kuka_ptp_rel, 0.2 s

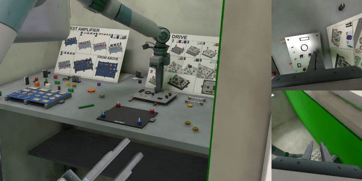R joints -39 37 -36 99 23 74 -148, 221 -214 169, 81 36 46, 59 -43 -69, 30. L joints 60 52 -87 57 85 -62 -42, 625 557 31, 0 0 -100, 75 66 0, 4. Torso joints 929. Base. Camera 23 -802 512, 32 89 -31, 94 -33 1

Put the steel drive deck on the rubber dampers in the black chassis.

L: PTP_REL {A1 1.28, A2 1.38, A3 0.33, A4 2.56, A5 -0.47, A6 -1.70, A7 1.19}
L: GRIP(0.0)
